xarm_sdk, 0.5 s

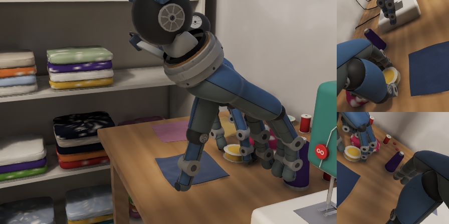R 640 -217 851, 0 0 -100, 100 0 0, 154, tips 26 -17 196, 37 167 199, 7 168 200, -22 168 194. L 765 17 787, 0 2 -100, -31 95 2, 59, tips 29 -78 193, 37 -164 198, 6 -163 199, -19 -65 107. Camera 324 -689 1157, 36 87 -33, 93 -38 0
right.set_servo_cartesian([639.9, -216.9, 851.2, -179.9, 0.0, 90.0])
right.set_gripper_position(850)
right.move_thumb(26.3, -17.3, 196.4)
right.move_index(37.1, 167.0, 198.5)
right.move_middle(7.0, 167.8, 199.6)
right.move_ring(-22.1, 168.4, 193.7)
left.set_servo_cartesian([765.4, 17.3, 786.5, 179.1, 0.1, -162.0])
left.set_gripper_position(329)
left.move_thumb(29.5, -78.5, 192.9)
left.move_index(37.0, -164.3, 197.9)
left.move_middle(6.5, -163.1, 198.8)
left.move_ring(-18.6, -64.8, 107.0)

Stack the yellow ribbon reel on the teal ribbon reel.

right.set_servo_cartesian([640.1, -216.9, 851.1, -179.9, 0.1, 90.0])
left.set_servo_cartesian([771.6, 20.9, 845.7, 179.1, 0.0, -161.7])
left.set_gripper_position(245)
left.move_thumb(30.2, -90.1, 187.8)
left.move_index(36.2, -156.1, 199.9)
left.move_middle(7.0, -158.6, 199.6)
left.move_ring(-18.7, -64.6, 107.2)
